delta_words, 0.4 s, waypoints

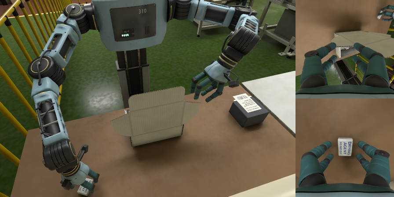R -257 659 231, 0 100 0, 98 0 -21, 61, tips 19 -39 131, 19 38 131, -19 38 131, -19 -38 131. L 185 449 470, -45 88 -13, -86 -47 -20, 40, tips 18 28 131, 19 -28 131, -19 -28 131, -19 28 131. Base. Camera 696, -2 70 71, 100 3 0

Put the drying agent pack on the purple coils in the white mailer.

R left 1 down 19 tipaway 0 open 1t500500500i500501500m500501500r500499500 L right 0 tipaway 0 open 1t500500500i500500500m500500500r500500500 B500500500
